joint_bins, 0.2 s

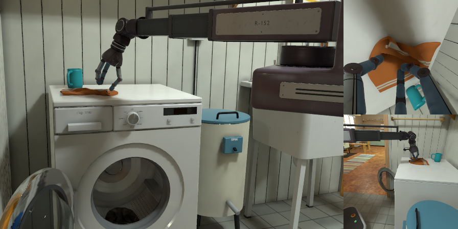R joints 20 158 158 16 -69 -35, 865 -233 904, 43 12 -90, 88 17 44, 29, tips 0 -50 147, 8 4 147, -7 4 147. Torso joints 644. Camera -2 979 1052, 40 -90 -19, -91 -41 3

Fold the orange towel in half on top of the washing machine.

127 129 129 125 126 129 51 128 128 128 128 128 128 128 128 128 128
